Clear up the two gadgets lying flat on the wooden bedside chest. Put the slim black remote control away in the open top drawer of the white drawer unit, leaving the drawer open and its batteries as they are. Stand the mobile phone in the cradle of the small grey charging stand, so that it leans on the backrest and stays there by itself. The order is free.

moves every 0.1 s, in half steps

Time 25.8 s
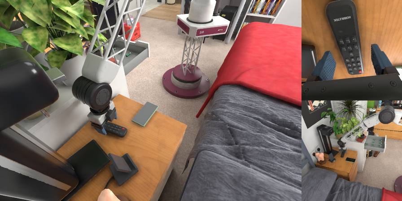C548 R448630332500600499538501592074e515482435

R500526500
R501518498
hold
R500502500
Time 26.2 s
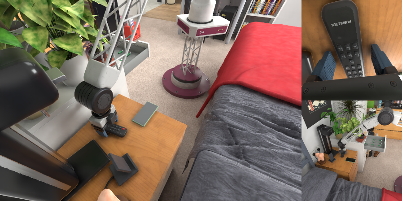C548 R447634332500600499538501592074e514485434

hold
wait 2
R500500500500500500460
R500500500500500500460
R500500500500500500460
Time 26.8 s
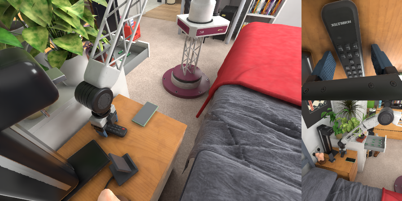C548 R447634332500600499538501592070e514485434

hold
R500500500501500498460
R500500500501500498460
R500500500500500500490
R500500500500500500490
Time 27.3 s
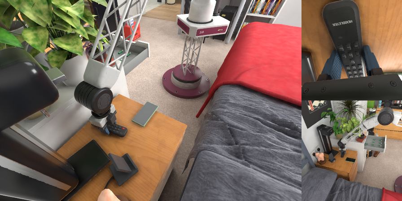C548 R447634332500600499538501592045e514485434

R500500500500500500490
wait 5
R500488500
R501472503
R502452505
R506438510
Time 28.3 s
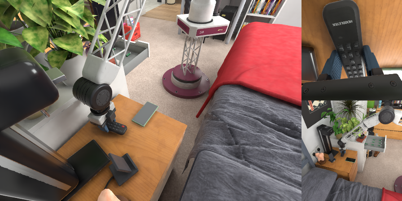C548 R448629332500600499538501592045e515481435

R515424515
R524418522
R536426535500498500500
R542434548500494500500
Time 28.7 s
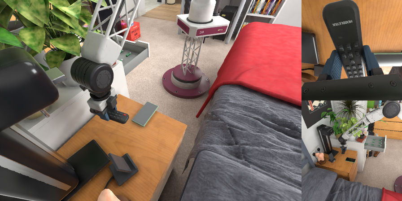C548 R453613337500600498538501592045e519466441

R548442558500492500500
R550448563503492499500
R549452570503492499500
R546454575501490498500
